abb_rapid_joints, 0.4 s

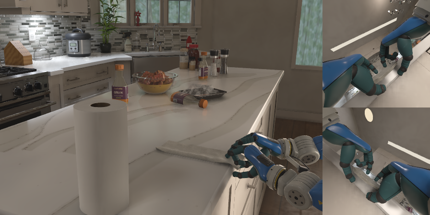R joints -31 4 -26 108 -35 19 28, 406 -21 -5, 76 37 -53, 48 23 85, 25, tips 16 19 124, 15 75 126, 7 44 74. L joints -26 17 -34 109 14 17 -13, 405 36 -5, 76 -37 -53, -48 23 -85, 25, tips 15 -20 124, 15 -75 126, 6 -44 74. Torso joints 726. Base. Camera 246 941 402, 38 -89 -25, -92 -40 1
T_ROB_R: MoveAbsJ [-31.4,4.5,-26.0,108.2,-35.3,18.8,27.8], vmax, fine, tool0;
T_ROB_R: g_MoveTo 25.1;
T_ROB_R: Set_thumb [15.5,19.1,124.5];
T_ROB_R: Set_index [15.1,74.8,125.6];
T_ROB_R: Set_middle [6.6,43.5,74.3];
T_ROB_L: MoveAbsJ [-25.7,17.3,-33.6,109.4,14.2,16.8,-12.8], vmax, fine, tool0;
T_ROB_L: g_MoveTo 24.9;
T_ROB_L: Set_thumb [15.0,-19.5,124.4];
T_ROB_L: Set_index [14.9,-75.0,125.6];
T_ROB_L: Set_middle [6.4,-43.9,74.2];
Set_torso [726.4];
Set_base [0.0,0.0,0.0];

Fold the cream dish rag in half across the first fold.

T_ROB_R: MoveAbsJ [-31.5,5.0,-26.4,109.1,-35.4,18.2,28.0], vmax, fine, tool0;
T_ROB_R: g_MoveTo 21.1;
T_ROB_R: Set_thumb [15.5,23.1,123.5];
T_ROB_R: Set_index [16.1,69.8,124.6];
T_ROB_R: Set_middle [6.6,43.6,73.5];
T_ROB_L: MoveAbsJ [-26.1,17.6,-33.5,110.1,14.2,16.4,-12.9], vmax, fine, tool0;
T_ROB_L: g_MoveTo 21.0;
T_ROB_L: Set_thumb [15.9,-23.5,123.4];
T_ROB_L: Set_index [15.9,-69.9,124.6];
T_ROB_L: Set_middle [6.4,-43.9,73.5];
Set_base [0.1,0.0,0.0];
